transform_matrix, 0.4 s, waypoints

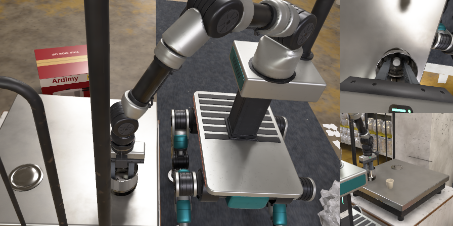R 282 -471 171, 0 0 -100, -1 100 0, 40. Camera 876 -440 1025, -73 11 -67, 4 99 12
matrix: -1.000 -0.006 0.001 0.282 -0.006 1.000 0.000 -0.471 -0.001 0.000 -1.000 0.171; gripper: 0.040

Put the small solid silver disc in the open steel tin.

matrix: -1.000 -0.005 -0.002 0.282 -0.005 1.000 -0.004 -0.471 0.002 -0.004 -1.000 0.241
